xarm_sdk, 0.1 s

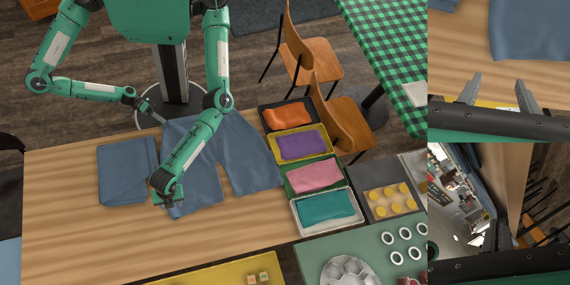R 379 30 24, 45 84 -30, -39 -12 -91, 3. L 813 131 152, 17 5 -98, -26 97 1, 56. Base. Camera 1048 271 1293, -41 1 -91, -5 100 3
right.set_servo_cartesian([378.5, 30.4, 24.0, -108.1, 15.8, -33.6])
right.set_gripper_position(23)
left.set_servo_cartesian([813.0, 131.3, 152.1, 179.5, 10.1, -165.3])
left.set_gripper_position(435)
base.move(0.0, 0.0, 0.0)

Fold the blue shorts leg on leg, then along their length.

right.set_servo_cartesian([378.5, 30.1, 24.1, -108.1, 15.8, -33.5])
right.set_gripper_position(7)
left.set_servo_cartesian([834.2, 129.9, 140.4, 179.9, 9.9, -158.7])
base.move(0.1, -0.1, 0.0)
